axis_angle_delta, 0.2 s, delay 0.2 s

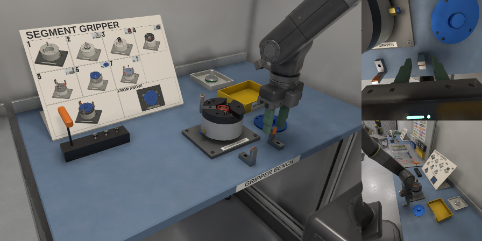R 377 9 53, 0 0 -100, -1 -100 0, 42. Base. Camera -38 579 459, 72 -48 -51, -55 -84 1

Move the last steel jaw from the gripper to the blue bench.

position: 2.5 3.1 7.5; rotation: 0.00 -0.01 1.00 18.0
base: 0.0 0.0 0.0
